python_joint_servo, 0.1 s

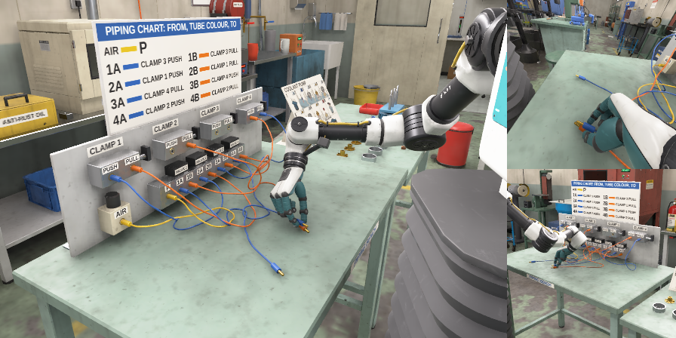R joints 0 48 89 93 -83 -42, 333 -350 23, -36 32 -88, 66 75 0, 5, tips 15 33 124, 16 61 125, 6 44 74, -10 40 66, -21 39 60. Torso joints 389. Base. Camera 353 537 528, 10 -92 -38, -99 -11 1
arm.servo_j([0.004, 0.836, 1.560, 1.620, -1.449, -0.739])
arm.gripper.move(0.005)
arm.move_thumb(0.015, 0.033, 0.124)
arm.move_index(0.016, 0.061, 0.125)
arm.move_middle(0.006, 0.044, 0.074)
arm.move_ring(-0.010, 0.040, 0.066)
arm.move_little(-0.021, 0.039, 0.060)
torso.move(0.389)
base.move(0.000, 0.000, 0.000)

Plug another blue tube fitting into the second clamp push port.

arm.servo_j([-0.010, 0.844, 1.568, 1.627, -1.418, -0.720])
arm.move_middle(0.006, 0.044, 0.073)
